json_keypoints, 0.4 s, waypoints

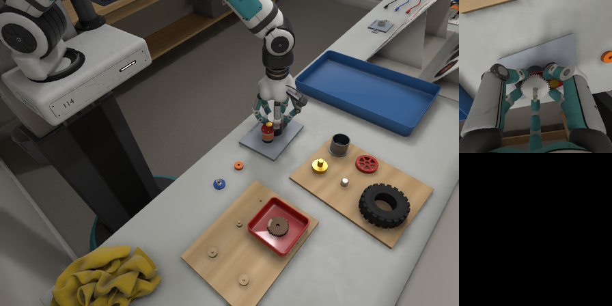R 506 347 74, 0 0 -100, -95 -31 0, 52, tips 0 -34 147, 33 -10 147, 20 27 147, -20 27 147, -32 -10 147. Camera 849 -212 680, -46 46 -76, 78 62 -9
{"arm": {"points": [506.3, 346.3, 193.9, 540.3, 357.7, 73.8, 471.8, 335.3, 73.9], "thumb": [0.0, -34.5, 146.8], "index": [32.8, -10.5, 146.9], "middle": [20.3, 27.3, 146.7], "ring": [-19.7, 27.2, 147.2], "little": [-32.4, -10.2, 146.7]}}

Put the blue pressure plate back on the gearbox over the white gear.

{"arm": {"points": [505.3, 333.6, 248.6, 543.2, 345.4, 128.6, 467.1, 322.1, 128.7], "thumb": [0.0, -37.7, 146.8], "index": [35.1, -12.1, 146.9], "middle": [22.9, 30.9, 146.7], "ring": [-22.1, 30.9, 147.0], "little": [-35.6, -12.0, 146.7]}}
